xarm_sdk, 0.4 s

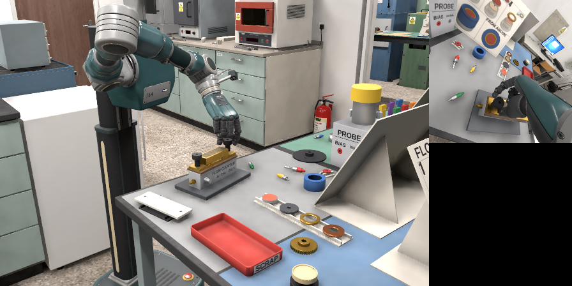R 450 -67 111, 0 0 -100, 93 -37 0, 4, tips -2 34 124, 32 62 126, 6 44 70, -10 41 63, -21 40 56. Base. Camera 1084 -1032 524, -54 77 -34, 82 57 -2
arm.set_servo_cartesian([449.9, -67.2, 111.4, 180.0, 0.0, 68.5])
arm.set_gripper_position(34)
arm.move_thumb(-2.3, 33.9, 124.5)
arm.move_index(31.5, 61.5, 126.1)
arm.move_middle(6.3, 44.0, 70.3)
arm.move_ring(-9.7, 40.8, 62.6)
arm.move_little(-21.3, 40.0, 56.3)
base.move(0.0, 0.0, 0.0)

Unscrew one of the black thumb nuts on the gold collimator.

arm.set_servo_cartesian([449.7, -66.9, 111.7, 179.9, 0.0, 68.5])
arm.set_gripper_position(153)
arm.move_thumb(16.3, 25.8, 124.2)
arm.move_index(14.5, 69.2, 125.8)
arm.move_middle(6.3, 44.0, 69.9)
arm.move_ring(-9.8, 40.9, 61.9)
arm.move_little(-21.3, 40.5, 55.8)
